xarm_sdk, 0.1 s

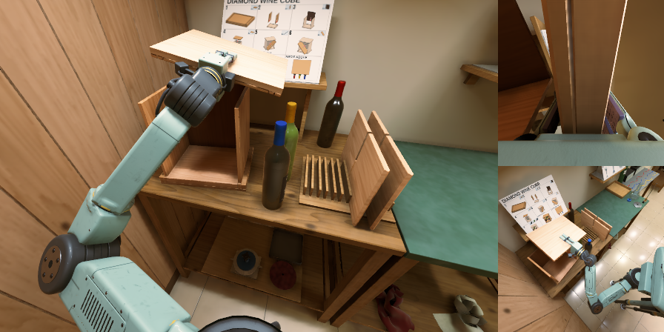R 824 -15 407, 95 -29 9, -15 -20 97, 22. Base. Camera 242 -10 509, 77 -9 -63, -11 -99 0
arm.set_servo_cartesian([824.4, -15.5, 407.5, 84.8, -13.8, 74.3])
arm.set_gripper_position(153)
base.move(0.0, 0.0, 0.0)

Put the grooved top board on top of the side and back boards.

arm.set_servo_cartesian([835.4, 36.6, 398.5, 85.4, -7.6, 76.2])
arm.set_gripper_position(0)
base.move(0.2, 0.1, 0.0)
